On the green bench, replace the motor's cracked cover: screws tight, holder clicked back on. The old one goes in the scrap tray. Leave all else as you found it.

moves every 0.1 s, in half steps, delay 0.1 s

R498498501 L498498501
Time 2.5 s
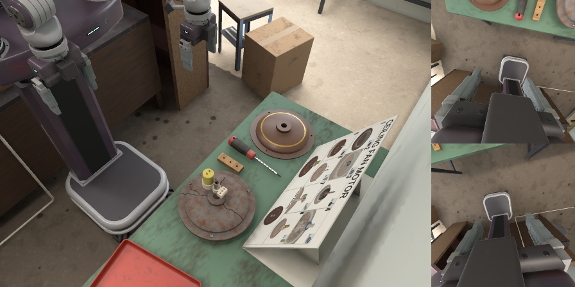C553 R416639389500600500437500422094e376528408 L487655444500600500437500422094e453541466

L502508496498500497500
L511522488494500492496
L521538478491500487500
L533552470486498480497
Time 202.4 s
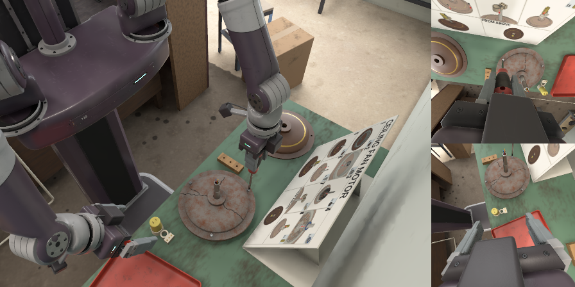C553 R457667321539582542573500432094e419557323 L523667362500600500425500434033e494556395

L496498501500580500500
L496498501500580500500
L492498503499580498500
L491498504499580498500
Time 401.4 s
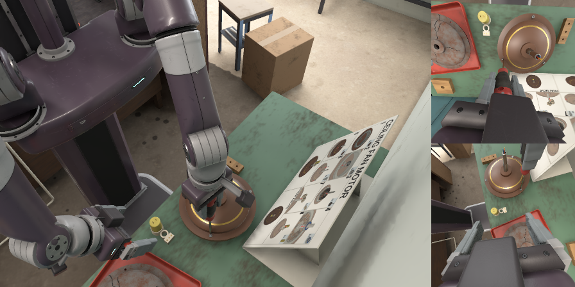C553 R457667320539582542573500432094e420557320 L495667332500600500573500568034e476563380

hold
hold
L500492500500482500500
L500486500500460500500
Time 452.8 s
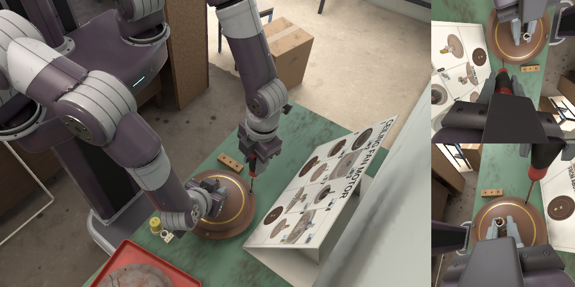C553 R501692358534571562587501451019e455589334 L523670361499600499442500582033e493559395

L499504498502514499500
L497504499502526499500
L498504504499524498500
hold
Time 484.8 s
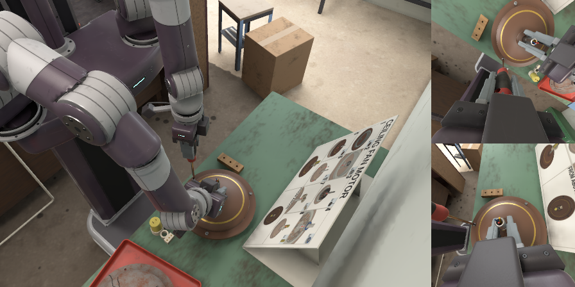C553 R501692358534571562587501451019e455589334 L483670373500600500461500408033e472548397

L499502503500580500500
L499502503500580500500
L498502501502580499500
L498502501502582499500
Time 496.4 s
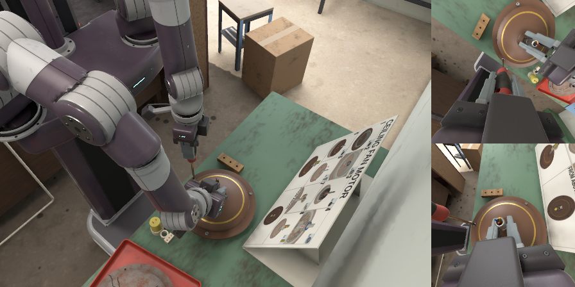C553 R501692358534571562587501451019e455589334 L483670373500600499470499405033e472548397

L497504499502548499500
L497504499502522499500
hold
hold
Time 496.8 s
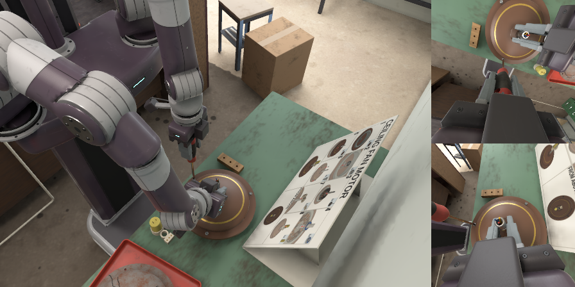C553 R501692358534571562587501451019e455589334 L483670373500600500452500412033e472548397

L496504505499536498500
L496504505499562498500
L499504503500550500500
hold
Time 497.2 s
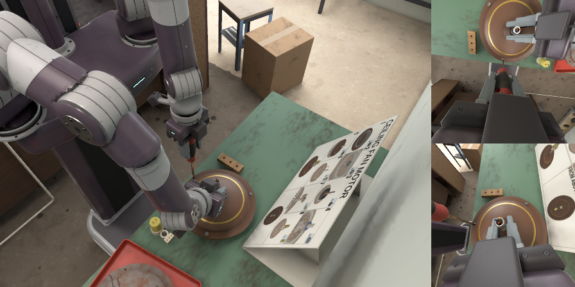C553 R501692358534571562587501451019e455589334 L483670373500600499430499428033e472548397

hold
hold
L497504499502520499500
L499504503500530500500
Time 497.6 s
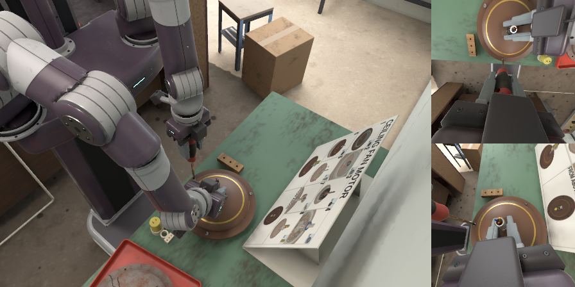C553 R501692358534571562587501451019e455589334 L483670373500600500427500432033e472548397

L497504502500524500500
hold
hold
hold
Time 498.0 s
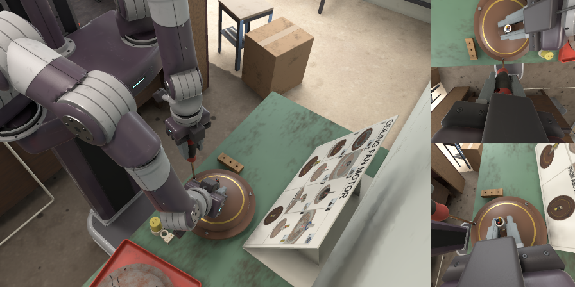C553 R501692358534571562587501451019e455589334 L483670373500600500421500438033e472548397

L497504502500518500500
L497504502500530500500
L498504504498524501500
hold
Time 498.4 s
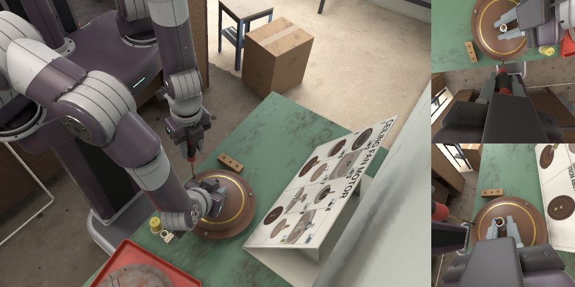C553 R501692358534571562587501451019e455589334 L483670373500600500415500447033e472548397

L497504502500508500500
hold
hold
L500500500501498502500
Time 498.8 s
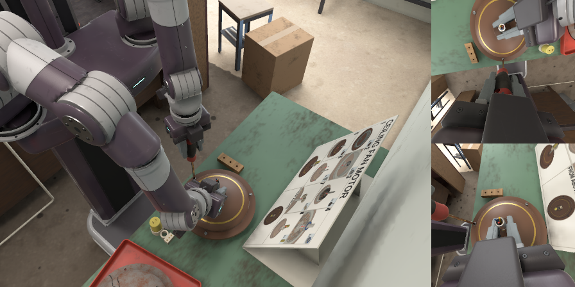C553 R501692358534571562587501451019e455589334 L483670373501600500414500449033e472548397

L500498500501492502500
L498492501500490500500
L496486501499490498500
L497482502
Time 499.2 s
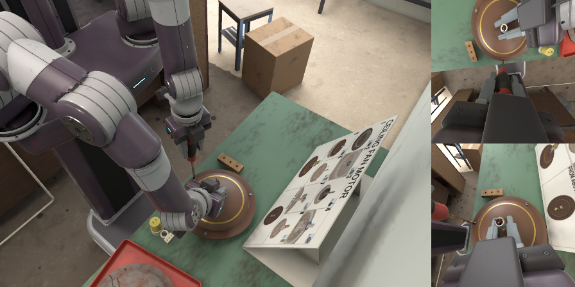C553 R501692357534571562587501451019e455589334 L483669373500600500418500443033e471547397

L497482502
L498488501
hold
hold
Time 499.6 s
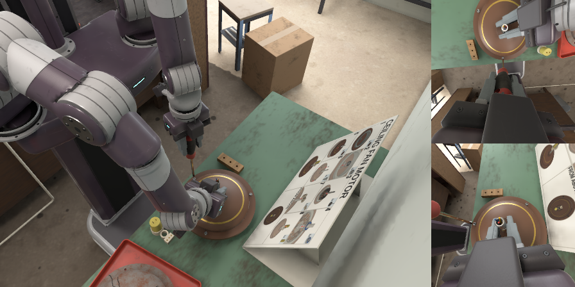C553 R501692358534571562587501451019e455589334 L483667373500600500418500443033e471546399

R498498501500500500527 L499486503
L503472508
R496494498 L515468521500494500500
R494490495 L531470534501488502500
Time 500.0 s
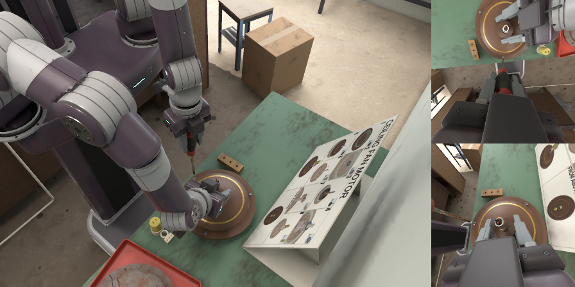C553 R501692357534571562587501451046e455588334 L484663375500600500419500441033e470543403

R490484490 L541474545500484500500
R487476482500500500508 L549480549500482500500
R481466472 L550482548502482499500
R475460464498500501506 L551484545502480499500
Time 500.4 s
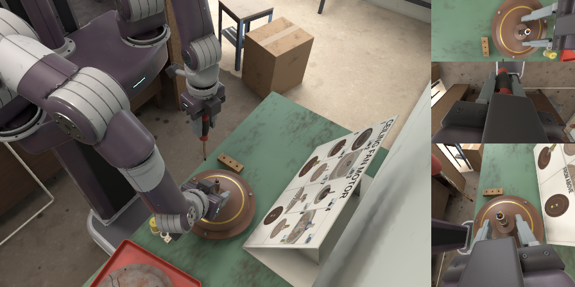C553 R498687353534571562587501451054e452584332 L494658384499600499427499432033e474539411

R469466466493500505500 L555488540502480499500
R462476470487502509506 L557492536502480499500
R455488478480506514500 L560496531502480499500
R451498483476506514507 L559498529501480497500
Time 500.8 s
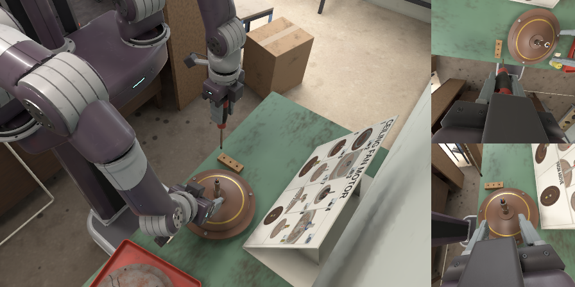C553 R491682346531578555586501449065e447575331 L506656392499600499437499422033e480539415

R450504484474506515500 L562500530501480497500
R447504483475506517506e493462515 L564502529502480499500e522506504
R447502483474506518500 L564500529502482499500
R449502482474506518506 L561498528502482499500
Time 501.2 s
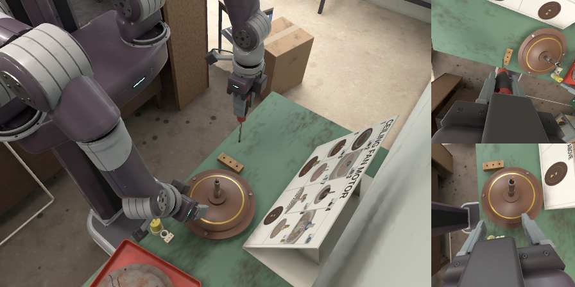C553 R480683342524589538583501445078e444567334 L520657397499600500449499414033e487541418

R447502483474508518500 L549496525501488497500
R448504485474508518504 L535496519501494497500
R451510485474506518500 L518498512
R457520484475504517500
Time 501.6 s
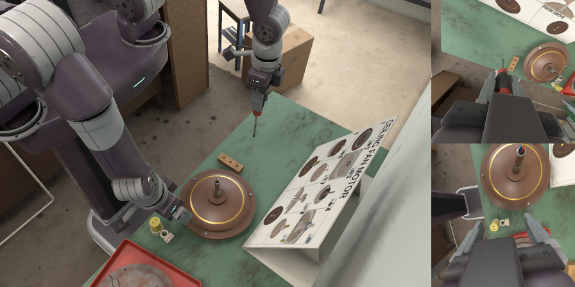C553 R470684339514597520580501440088e443562337 L528656401500600500454500411033e491543420

R465532488476504519500
R472544491476504519500 L499498498
R478552496479502515500 L500498500
R483556500485500510500
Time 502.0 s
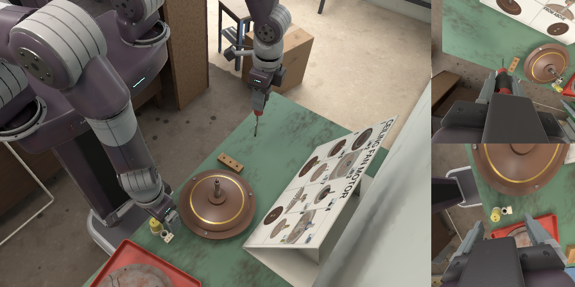C553 R464693336502600504578501438088e452567339 L528657401500600500454500411033e491543420

R490548502492500506500
R495536503
R498518501
hold
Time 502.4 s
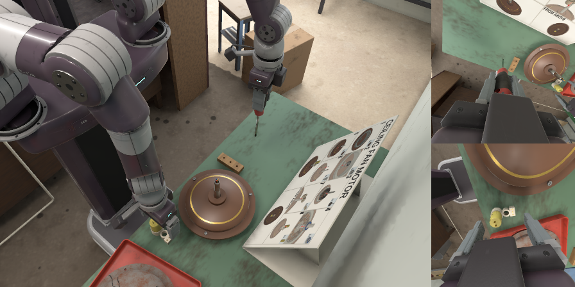C553 R463701337499600500578501438088e455574340 L528657401500600500454500411033e491543420

hold
R497506499
R497514499
R496522501
R494528502500500500503
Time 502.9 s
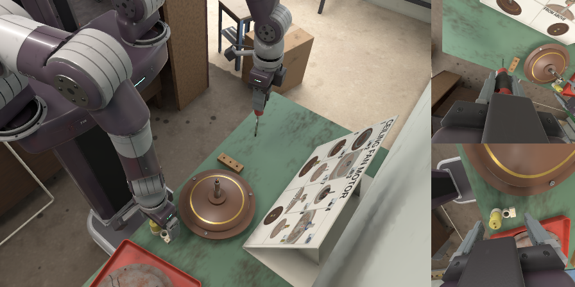C553 R463703337499600500578501438088e455577340 L528657401500600500454500411033e491543420

R496530501
R496530501500500500493
R497530499
R498528501499500498496
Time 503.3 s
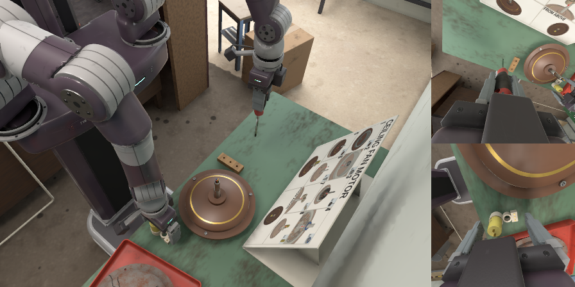C553 R463710337499600501578501438082e455584340 L528657401500600500454500411033e491543420

R498522501
R497516499
R497508499
hold
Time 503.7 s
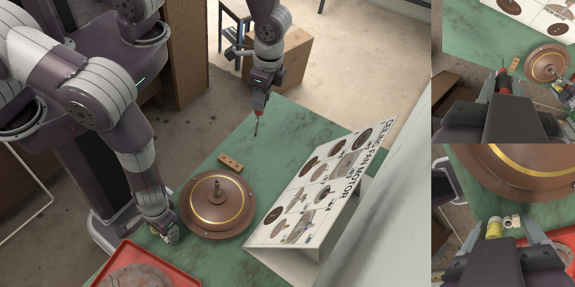C553 R463715337500600500578500438080e455588340 L528657401500600500454500411033e491543420

hold
hold
R498498501500500500460
R498498501500500500460
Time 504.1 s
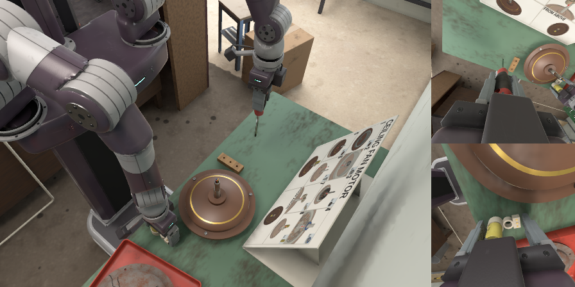C553 R463715337500600500578500438068e455588340 L528657401500600500454500411033e491543420

R498500501500500500460
R497500499500500500490
R497498499500500500490
R497498499500500500490
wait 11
R498486501
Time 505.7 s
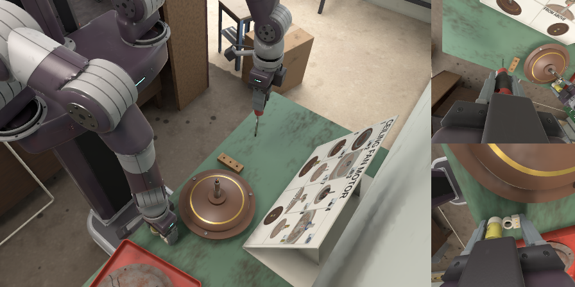C553 R463715336500600500578500438068e455588340 L528657401500600500454500411033e491543420

R501470502
R504452502
R502440503e490444507
R507438507e483444514
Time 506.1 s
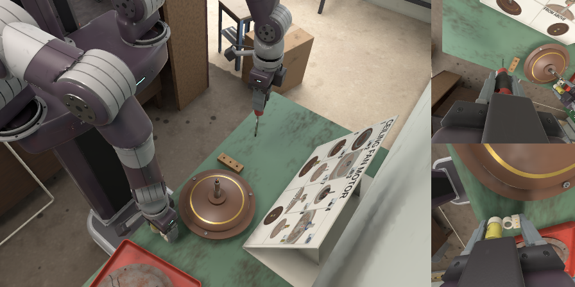C553 R464707337500600500578500438068e454579340 L528657401500600500454500411033e492543420

R514440510501502502500
R521434512499504503500
R526434513498506501500
R528444519501506502500
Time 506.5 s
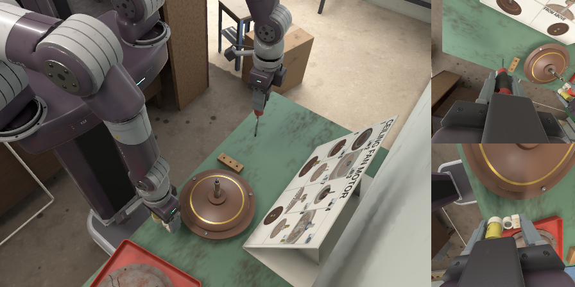C553 R467695339500600500577500436068e451568345 L528656401500600500454500411033e491543420

R528444519501506502500
R527446518
R527446518500504500500
R530448518502506499500
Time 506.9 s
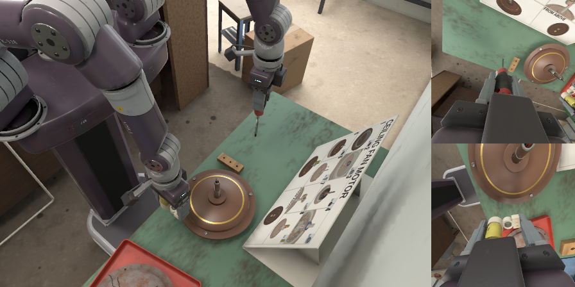C553 R474683343499600500575500434068e449559350 L528657401500600500454500411033e491543420

R535454519502506499500
R543462524500506500500
R548470527500506500500
R549476529500506500500
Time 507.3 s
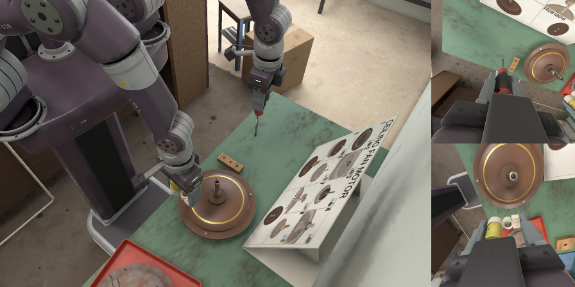C553 R482674347499600500572500430068e449556355 L528657401500600500454500411033e491543420

R550482531502506499500
R549488532502506499500
R546496531502506499500
R537504525
